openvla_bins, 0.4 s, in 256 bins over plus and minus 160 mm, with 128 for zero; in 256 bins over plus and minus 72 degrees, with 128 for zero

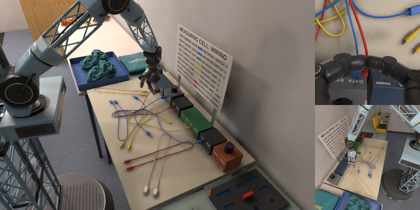R -32 -86 1427, -2 77 63, -49 -56 67, 0, tips 0 -12 158, 30 97 175, 0 6 160, -30 104 173. Base. Camera 909, 1 -79 -62

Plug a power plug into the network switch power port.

113 139 163 130 121 124 0 128 128 128 128 128 128 128 128 128 128 128 128 128 128 128
